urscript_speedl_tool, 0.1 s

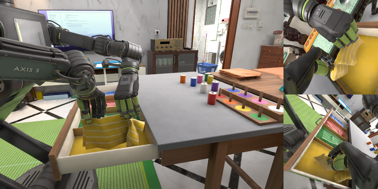R -182 260 487, 0 100 0, -10 0 99, 0, tips 16 42 122, 21 57 125, 4 56 124, -12 53 122, -28 55 109. L -56 253 509, 14 99 2, 26 -6 96, 0, tips 16 -42 122, 21 -56 125, 4 -55 124, -13 -52 122, -28 -54 109. Base. Camera 1041, -1 33 94, 100 2 0

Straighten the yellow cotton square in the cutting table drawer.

speedl(in_tool([-0.035, -0.089, 0.004, 0.00, 0.00, 0.00]), a=5) # right
rq_move(255) # right
set_thumb([0.000, 0.000, 0.000]) # right
set_index([0.000, 0.000, 0.000]) # right
set_middle([0.000, 0.000, 0.000]) # right
set_ring([0.000, 0.000, 0.000]) # right
set_little([0.000, 0.000, 0.000]) # right
speedl(in_tool([-0.065, -0.069, 0.006, -0.04, -0.02, 0.01]), a=5) # left
rq_move(255) # left
set_thumb([0.000, 0.000, 0.000]) # left
set_index([0.000, 0.000, 0.000]) # left
set_middle([0.000, 0.000, 0.000]) # left
set_ring([0.000, 0.000, 0.000]) # left
set_little([0.000, 0.000, 0.000]) # left
set_base([0.000, 0.000, 0.00])
